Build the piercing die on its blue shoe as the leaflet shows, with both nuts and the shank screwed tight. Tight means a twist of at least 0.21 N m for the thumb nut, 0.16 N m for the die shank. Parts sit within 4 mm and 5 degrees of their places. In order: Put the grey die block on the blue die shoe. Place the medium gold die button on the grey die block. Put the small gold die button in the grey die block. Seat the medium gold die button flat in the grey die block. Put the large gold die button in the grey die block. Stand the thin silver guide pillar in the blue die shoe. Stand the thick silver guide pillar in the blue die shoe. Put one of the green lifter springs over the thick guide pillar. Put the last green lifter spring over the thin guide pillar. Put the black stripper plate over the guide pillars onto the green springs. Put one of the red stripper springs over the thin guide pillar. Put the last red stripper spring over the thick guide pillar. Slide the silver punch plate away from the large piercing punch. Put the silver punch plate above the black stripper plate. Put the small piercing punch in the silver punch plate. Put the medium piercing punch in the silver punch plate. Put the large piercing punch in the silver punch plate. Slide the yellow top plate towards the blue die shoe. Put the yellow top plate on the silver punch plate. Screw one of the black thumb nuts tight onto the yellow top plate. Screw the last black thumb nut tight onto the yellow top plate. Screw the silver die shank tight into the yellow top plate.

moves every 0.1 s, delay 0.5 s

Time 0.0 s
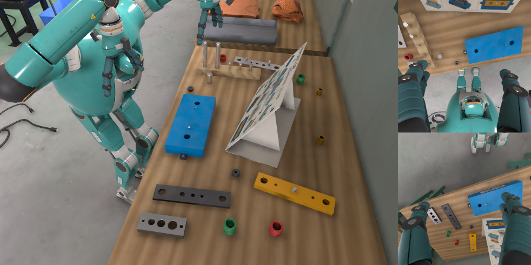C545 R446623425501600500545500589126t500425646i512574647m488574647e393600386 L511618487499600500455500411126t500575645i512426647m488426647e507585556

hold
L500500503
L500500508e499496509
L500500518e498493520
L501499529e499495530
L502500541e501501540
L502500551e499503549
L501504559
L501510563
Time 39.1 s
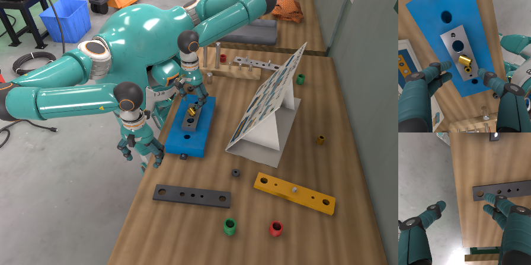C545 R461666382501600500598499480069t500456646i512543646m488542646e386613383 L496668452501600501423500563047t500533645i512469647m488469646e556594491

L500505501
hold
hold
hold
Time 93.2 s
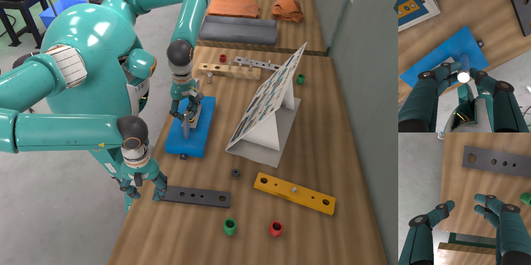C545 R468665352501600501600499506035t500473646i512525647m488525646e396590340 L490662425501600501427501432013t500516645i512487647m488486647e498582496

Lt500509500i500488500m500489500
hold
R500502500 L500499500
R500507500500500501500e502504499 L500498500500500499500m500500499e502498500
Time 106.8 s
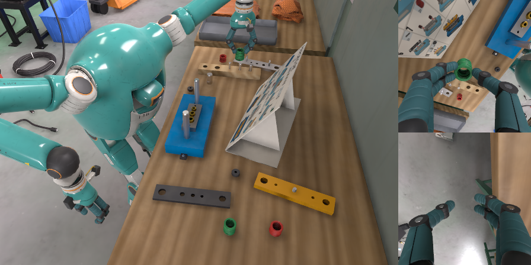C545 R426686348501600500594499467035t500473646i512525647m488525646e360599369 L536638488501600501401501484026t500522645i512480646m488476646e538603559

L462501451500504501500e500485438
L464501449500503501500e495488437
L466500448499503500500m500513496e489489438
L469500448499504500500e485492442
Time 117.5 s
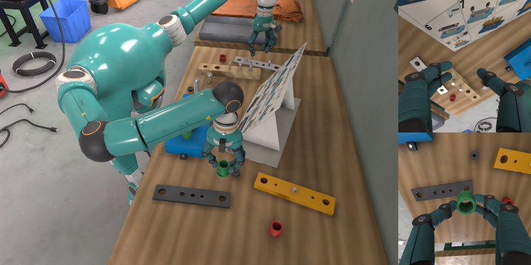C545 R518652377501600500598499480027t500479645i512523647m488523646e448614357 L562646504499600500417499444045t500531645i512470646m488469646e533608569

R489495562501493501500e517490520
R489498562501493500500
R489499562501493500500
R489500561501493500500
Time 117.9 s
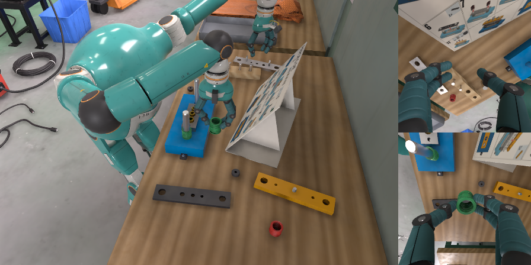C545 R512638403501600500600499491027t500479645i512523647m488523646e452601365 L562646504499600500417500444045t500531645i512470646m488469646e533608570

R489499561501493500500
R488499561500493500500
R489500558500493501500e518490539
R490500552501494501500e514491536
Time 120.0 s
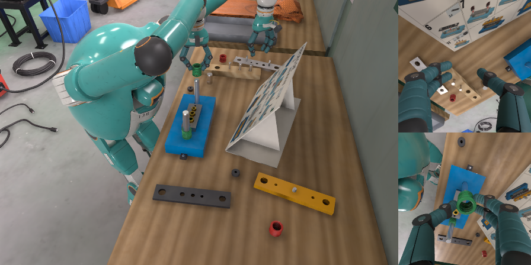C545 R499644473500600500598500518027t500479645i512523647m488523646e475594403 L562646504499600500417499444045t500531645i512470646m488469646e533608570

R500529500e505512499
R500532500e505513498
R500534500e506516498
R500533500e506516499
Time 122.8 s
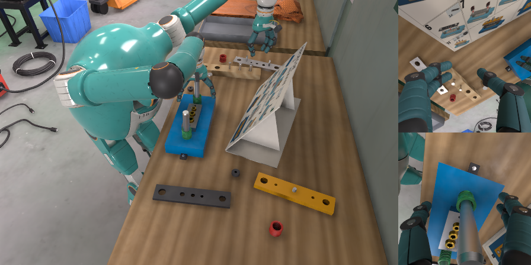C545 R499678473501600502598498518117t500432646i512566648m488565647e481610400 L562646504499600500417499444045t500531645i512470646m488469646e533608569

R500485500t500508500i500489495m500495500
R500475500t500508500i500495498m500495496
R501465499t500508498i500497497
R501457498t500508495
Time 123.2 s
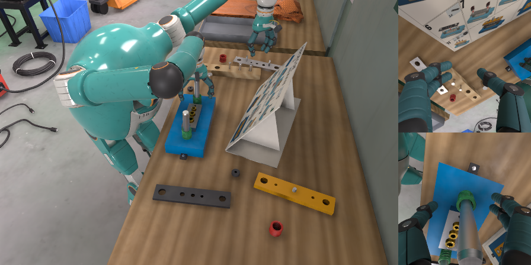C545 R499678473501600502598498518095t500442646i512554647m488553646e481610400 L562646504499600500417499444045t500531645i512470646m488469646e533608569

R500454493500498500500t500500501i500496498m500497499
R500456485500494500500t500501498i500500499m500500499e487480490
R500464474500491500500t500502498
R500473463500488500500m500501500
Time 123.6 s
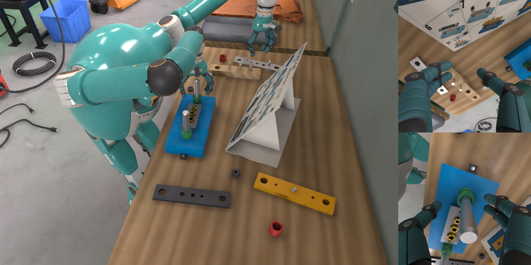C545 R499669473502600502598498518074t500451646i512542644m488542644e479605400 L562646504499600500417499444045t500531645i512470646m488469646e533608569

R499484453499484501500
R499492445499481500500
R499498440499479500500
R499500438499479501500
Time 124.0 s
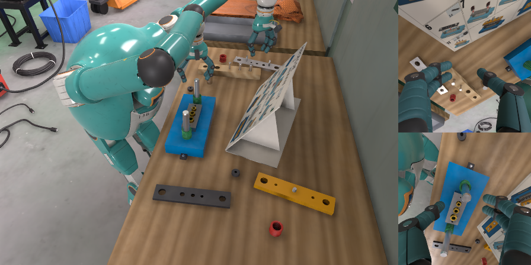C545 R499652470502600502598498522068t500454645i512539642m488539642e475598398 L562646504499600500417499444045t500531645i512470646m488469646e533608570

R499501438499479501500e470515460
R498503439499478500500e464505465
R498509439499478500500e462507467
R498517439499479500500e466517470
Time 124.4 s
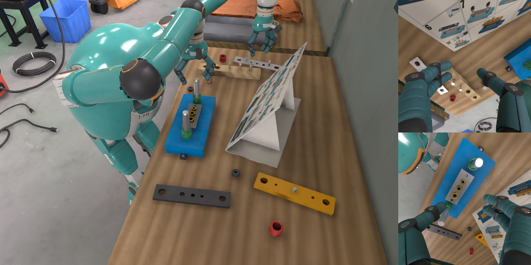C545 R498644451502600502590498544065t500458641i512540642m488541642e468599382 L562647504499600500417499444045t500531645i512470646m488469646e533608570

R499528438499479500500e467525471
R499538438499478500500
R498545441499478500500
R498547444499480500500
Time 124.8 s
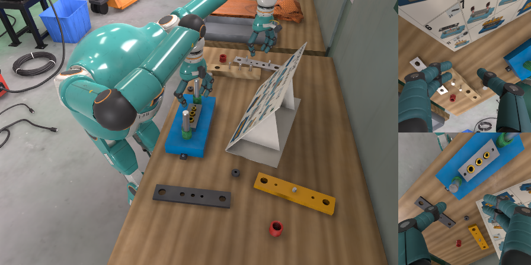C545 R498645421501600502568498573065t500459641i512540642m488541642e450606361 L562646504499600500417499444045t500531645i512470646m488469646e533608570

R498544450499482500500
R499538459499485500500
R499529470499489500500
R499520481500493500500
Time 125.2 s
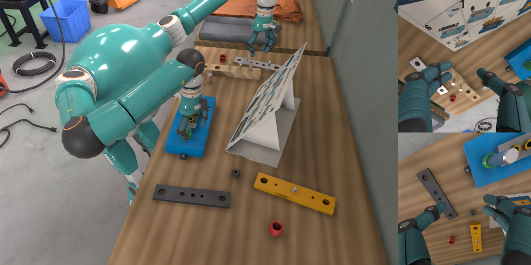C545 R497656397500600502546498589065t500459641i512540642m488541642e439615352 L562647504499600500417499444045t500531645i512470646m488469646e533609569

R500510490500497499500
R500504496
Re498497500
R500500501
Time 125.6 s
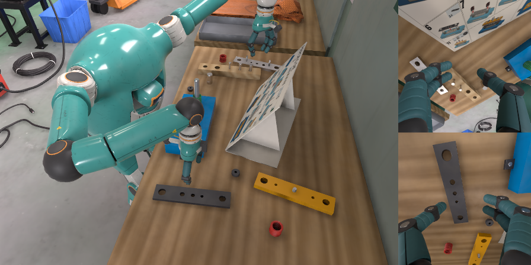C545 R497675375500600501520499598065t500459641i512540642m488540642e429626346 L562646504499600500417499444045t500531645i512470646m488469646e533609569

hold
hold
hold
R500504500
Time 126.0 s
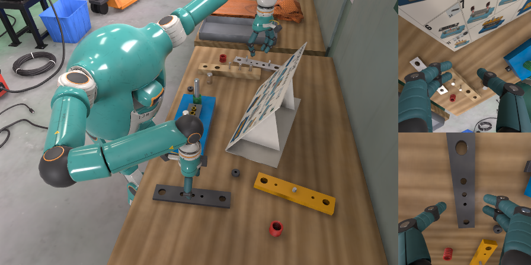C545 R497680370501600501514499599065t500459641i512540642m488540642e426629345 L562646504499600500417499444045t500531645i512470646m488469646e533608569

R500510500500499500500
R500518500499499500500
R500523500
R500525500
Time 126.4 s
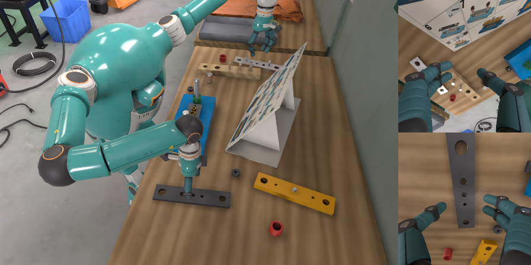C545 R497680370501600501514499599065t500459641i512540642m488540642e426628345 L562646504499600500417499444045t500531645i512470646m488469646e533608569

R500523500
R500517500
R500512500
R500506500
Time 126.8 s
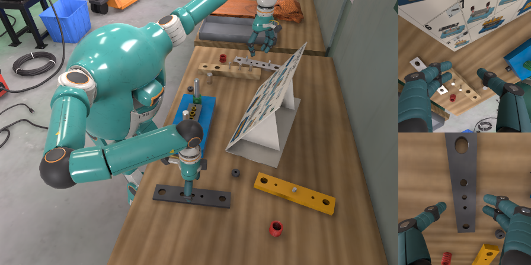C545 R497687370501600500513500599065t500459641i512540642m488540642e426631345 L562646504499600500417499444045t500531645i512470646m488469646e533608570

hold
hold
R500505499t500504494i500495493m500495493
R500510500t500505493
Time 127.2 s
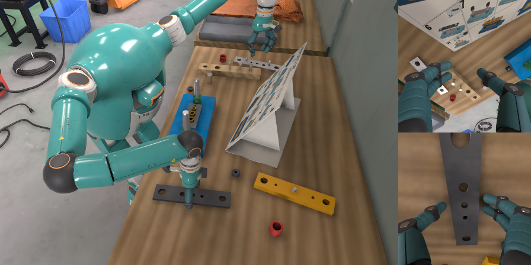C545 R497695370501600500513500599065t500459641i512540642m488540642e426635345 L562646504499600500417500444045t500531645i512470646m488469646e533608570

R500513500i500495493m500495493
R500513501i500496494m500496494
R500512501i500500501m500500501
R500512502t500505499
Rt500507498
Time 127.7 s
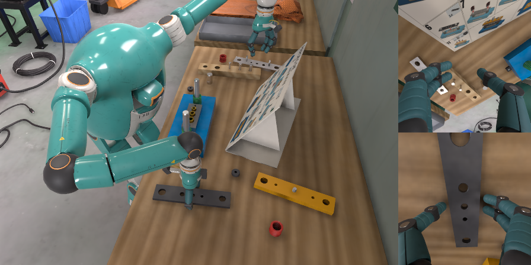C545 R497696369501600500514500599061t500459638i512538639m488538639e426636345 L562646504499600500417499444045t500531645i512470646m488469646e533608570

Rt500507497
R499511500t500505498
Rt500508501i500495499m500495499
Rt500517497i500488496m500488496
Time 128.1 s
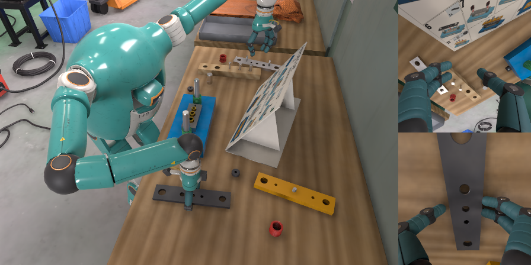C545 R497697369501600498514502599059t500459633i512535633m488535633e426636345 L561646504499600500417500444045t500531645i512470646m488469646e533608570

Rt500524493i500482493m500482493
Ri500482494
Rt500522491i500482492m500482492
hold
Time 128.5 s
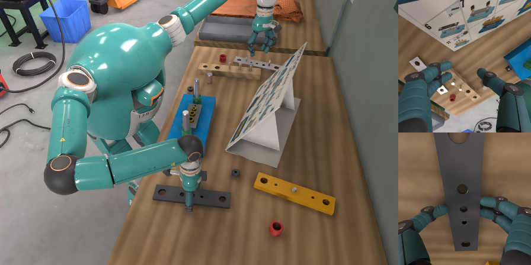C545 R497698370502600501513499599051t500464631i512533633m488532633e426637345 L561647504499600500417499444045t500531645i512470646m488469646e533608570

Rt500522492i500483493m500483493
hold
hold
R499505500
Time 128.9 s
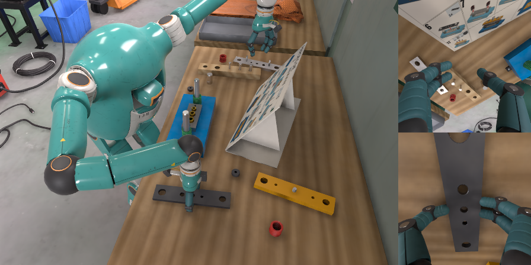C545 R497698369501600500513500599048t500466631i512531631m488531631e426637345 L561646504499600500417499444045t500531645i512470646m488469646e533608570

R499502500
R499496500
R500489501e500491500
R501485504500498499500
R503484508500494498500
R505486516500489498500
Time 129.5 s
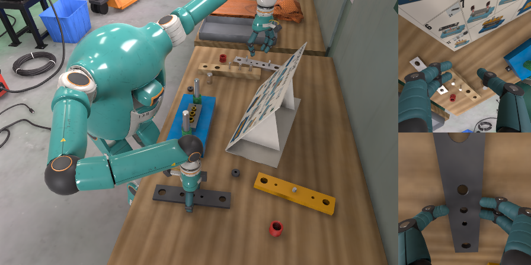C545 R497698370501600500513500599048t500466630i512531630m488531630e426637345 L561646504499600500417499444045t500531645i512470646m488469646e533608570

R508487522500485497500
R508491526500483497500
R506499525501484497500
R505504519501488498500
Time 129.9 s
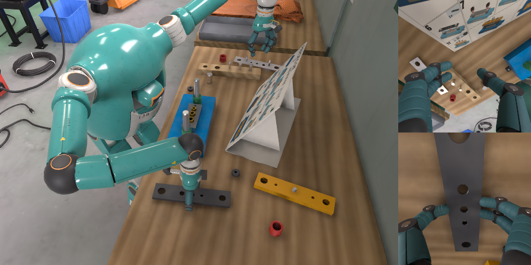C545 R497695371501600500511500599048t500466631i512531631m488531631e426634345 L562646504499600500417500444045t500531645i512470646m488469646e533608569

R503506511500492498500
R501506505500496499500
R500505502
R500501500t500523490i500483494m500483494
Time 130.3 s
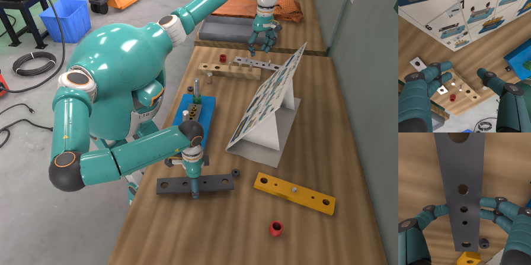C545 R500692380505600501489500599048t500466632i512531631m488531631e431635346 L562646504499600500417500444045t500531645i512470646m488469646e533608570

R500499500
hold
hold
R500502500
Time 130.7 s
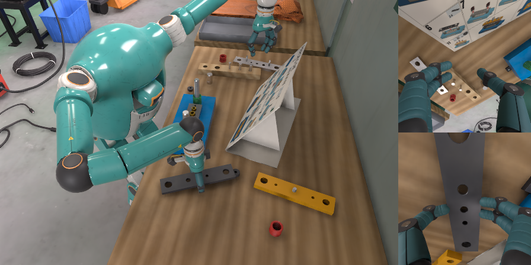C545 R501695384507600502479500598048t500466632i512531631m488531631e432636347 L562646504499600500417500444045t500531645i512470646m488469646e533608570

R500506500t500519492i500486496m500486496
R500508500t500514495i500489497m500489497
R499510500t500510497i500492498m500492498
R499510500t500508498i500493499m500494499
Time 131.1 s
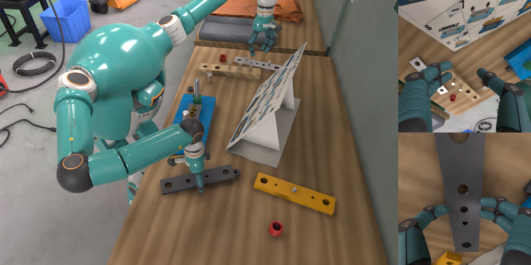C545 R501696384507600502479500598048t500467632i512531631m488531631e432637347 L562646504499600500417500444045t500531645i512470646m488469646e533608570

Rt500507499i500495500m500495500
Rt500506499m500496500
Rt500505500i500496500
Rm500496500
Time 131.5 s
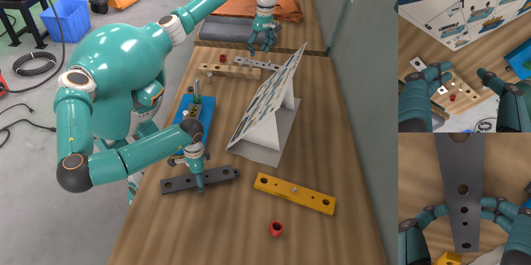C545 R501696384508600501479500598048t500467631i512532631m488532631e432637347 L561646504499600500417500444045t500531645i512470646m488469646e533608570

R499508500t500504500i500496500
R499509500m500497500
R499509500
R499508500i500497500
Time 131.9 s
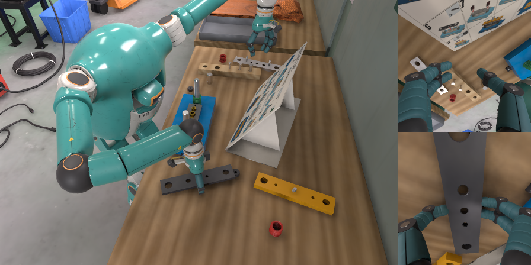C545 R502697384508600502479500598049t500466630i512532631m488532631e432638347 L561647504499600500417499444045t500531645i512470646m488469646e533608570

hold
Rt500504500
hold
hold
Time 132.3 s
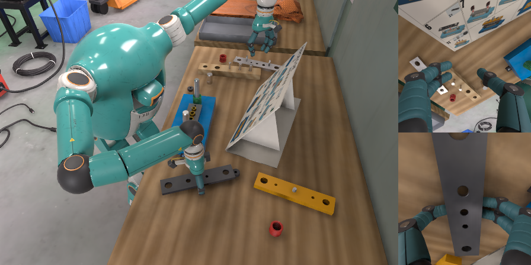C545 R502698384508600502479500598050t500466630i512532630m488533631e432638347 L561646504499600500417500444045t500531645i512470646m488469646e533608570

Rt500509499i500493500m500493499
Rt500517495i500487497m500487496
Rt500523492i500482495m500482494
hold
R499503500t500522491i500482495m500482493
R499498500
R499490500
R499482500
R500475500
R500473500
R500471501e501483501
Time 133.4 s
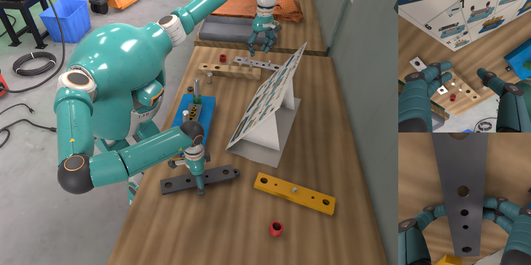C545 R502698384507600502479500598048t500467630i512532630m488532631e432638347 L562646504499600500417499444045t500531645i512470646m488469646e533608570

R500469501
R499468502500499500500
R497469504500498500500
R494469508500496500500
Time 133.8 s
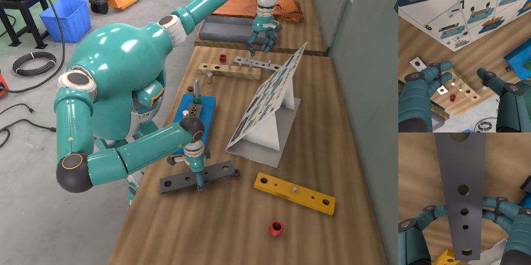C545 R501693384507600502479500598048t500467631i512532631m488532631e432636347 L562646504499600500417500444045t500531645i512470646m488469646e533608570

R491468513500493501500
R489468519500490501500
R487468523500488501500
R485469528500485501500
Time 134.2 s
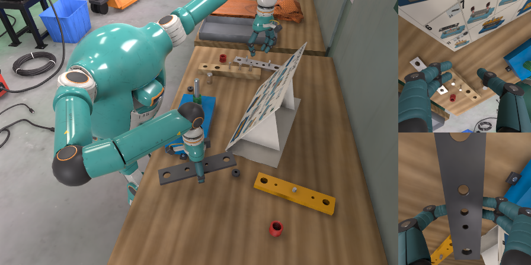C545 R501679385507600502478500597048t500467631i512532631m488532631e432628347 L562646504499600500417500444045t500531645i512470646m488469646e533608570

R485469533500483501500e511483507
R486472539500480501500e517483510
R488475543499478502500e525485514
R491479546499477502500e531487518
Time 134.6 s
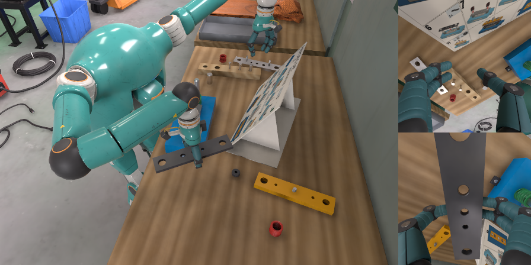C545 R497667391506600502466500594048t500467631i512532631m488532631e433622348 L562646504499600500417500444045t500531645i512470646m488469646e533608570

R494484549500476502500e535489522
R498490549500475502500e536490525
R503492547499476501500e532480529
R506495543499479500500e529482530
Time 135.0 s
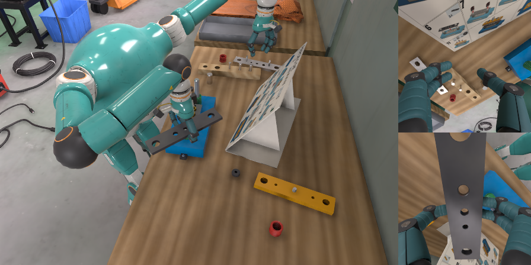C545 R490655406504600503442500581048t500467631i512532631m488532631e441616353 L562646504499600500417500444045t500531645i512470646m488469646e533608569

R508497539500482500500e528492528
R509499533500484501500e526499526
R509498527499486500500e521498524
R508500522500489500500e516499520
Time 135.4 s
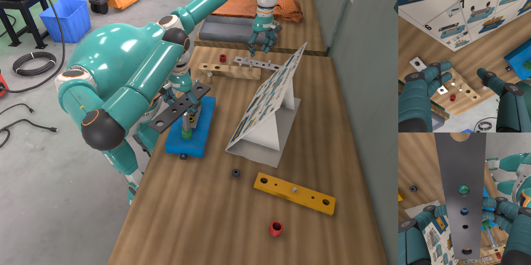C545 R488650427500600502416499555048t500467631i512532631m488532631e456610364 L562646504499600500417500444045t500531645i512470646m488469646e533608570

R507502518500492500500e512501515
R505506512500495500500e509503511
R503507508500497500500e505503505
R501506504500498499500
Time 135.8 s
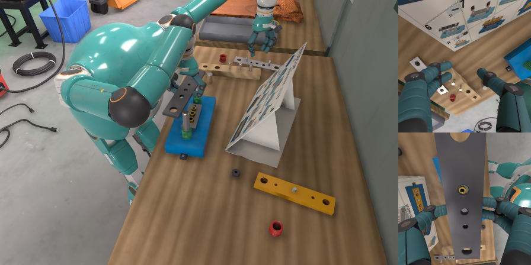C545 R491650441499600501406499533048t500467631i512532631m488532631e465608373 L562647504499600500417500444045t500531645i512470646m488469646e533608570

R500503501
hold
hold
hold
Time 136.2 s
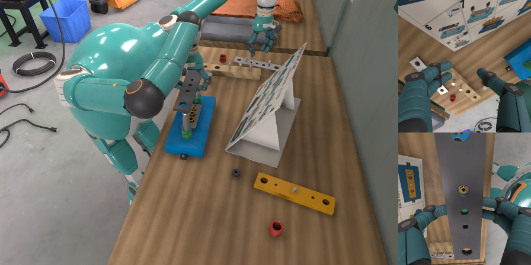C545 R494653450499600500402499520048t500467631i512532631m488532631e471609381 L562646504499600500417500444045t500531645i512470646m488469646e533608569

R500501500499500500500
R501505499497500500500
R501509499496500500500
R501509500496500500500
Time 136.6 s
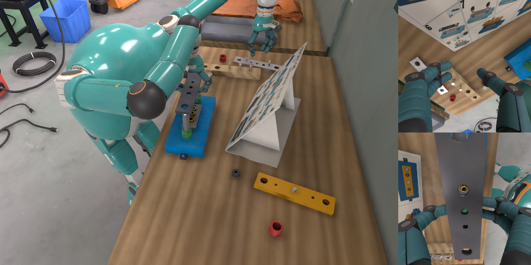C545 R495655450499600500402499518048t500467631i512532631m488532631e471610381 L562646504499600500417499444045t500531645i512470646m488469646e533608569

R500508500
R500506500499500500500
hold
hold
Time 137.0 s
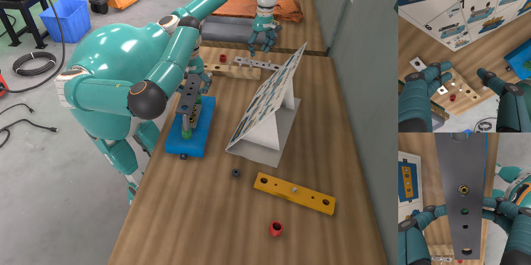C545 R495657450499600497402500519048t500467631i512532631m488532631e472611382 L562646504499600500417499444045t500531645i512470646m488469646e533608569

hold
R499500501
R499503501501500500500
R500508501
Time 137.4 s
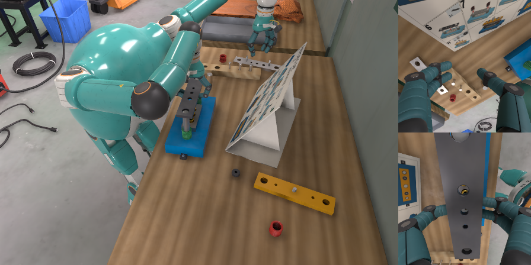C545 R495661450499600494402500518048t500467631i512532631m488532631e473612382 L562646504499600500417499444045t500531645i512470646m488469646e533608569

R500511500
R499514501
R499517501
R500519500e501509498
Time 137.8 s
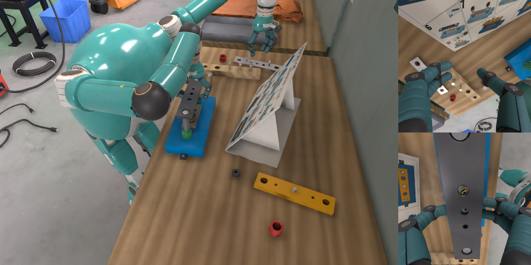C545 R495663450499600494402500518048t500467631i512532631m488532631e474613382 L562646504499600500417499444045t500531645i512470646m488469646e533608569

R500519500e501510498
R500516500e501508499
R500512500t500522489i500481493m500482494e501508499
R500508500e501505501
